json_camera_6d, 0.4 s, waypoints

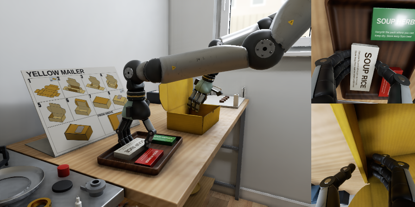R 209 16 1109, -27 88 39, -62 15 -77, 36, tips 0 -27 145, 23 30 147, 0 26 147, -23 30 146. L -61 131 729, 1 98 19, 91 7 -41, 51, tips 0 35 145, 23 -33 146, 0 -34 147, -23 -35 147. Base. Camera 1138, -1 -98 -20
{"right": {"position": [0.209, 0.016, 1.109], "rotation": [0.738, 0.454, -0.500, -0.617, 0.155, -0.771], "gripper": 0.036, "thumb": [0.000, -0.027, 0.145], "index": [0.023, 0.030, 0.147], "middle": [0.000, 0.026, 0.147], "ring": [-0.023, 0.030, 0.146]}, "left": {"position": [-0.061, 0.131, 0.729], "rotation": [0.418, -0.179, 0.891, 0.909, 0.074, -0.411], "gripper": 0.051, "thumb": [0.000, 0.035, 0.145], "index": [0.023, -0.033, 0.146], "middle": [0.000, -0.034, 0.147], "ring": [-0.023, -0.035, 0.147]}, "base": [0.000, 0.000, 0.000]}

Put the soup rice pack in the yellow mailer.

{"right": {"position": [0.213, 0.002, 1.104], "rotation": [0.742, 0.453, -0.494, -0.614, 0.161, -0.773], "gripper": 0.035, "thumb": [0.000, -0.028, 0.145], "index": [0.023, 0.026, 0.147], "middle": [0.000, 0.026, 0.147], "ring": [-0.023, 0.026, 0.146]}, "left": {"position": [-0.062, 0.131, 0.729], "rotation": [0.417, -0.179, 0.891, 0.909, 0.072, -0.411], "gripper": 0.036, "thumb": [0.000, 0.020, 0.142], "index": [0.023, -0.025, 0.145], "middle": [0.000, -0.025, 0.146], "ring": [-0.023, -0.025, 0.145]}, "base": [0.000, 0.000, 0.000]}
